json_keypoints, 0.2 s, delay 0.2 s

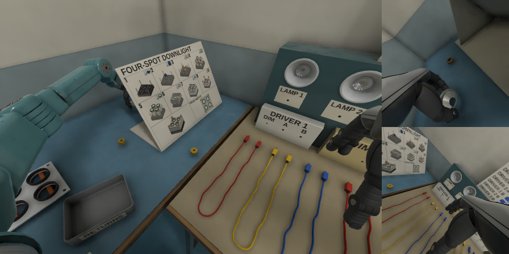R 399 -93 250, 0 0 -100, 100 0 0, 96, tips 15 -12 123, 21 106 124, 4 106 125. L 643 568 33, -1 0 -100, -100 -2 1, 47, tips 15 -15 124, 21 -77 125, 4 -77 125. Base. Camera 201 39 439, 67 35 -66, 46 -89 0
{"right": {"points": [399.2, -92.5, 370.3, 341.2, -92.5, 250.3, 457.2, -92.5, 250.3], "thumb": [15.0, -11.9, 123.1], "index": [21.2, 105.6, 124.3], "middle": [4.0, 106.2, 125.3]}, "left": {"points": [643.8, 567.7, 153.5, 609.6, 567.4, 33.7, 676.8, 568.5, 33.3], "thumb": [15.4, -14.9, 124.4], "index": [21.2, -77.0, 125.4], "middle": [3.7, -77.2, 125.0]}, "base": [0.0, 0.0, 0.000]}

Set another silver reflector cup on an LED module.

{"right": {"points": [399.2, -92.6, 370.4, 341.2, -92.6, 250.4, 457.2, -92.6, 250.4]}, "left": {"points": [633.8, 567.0, 231.8, 607.9, 567.7, 111.9, 659.0, 566.8, 111.7], "thumb": [15.2, -26.9, 122.7], "index": [21.2, -69.5, 124.3], "middle": [4.4, -70.0, 124.0]}}
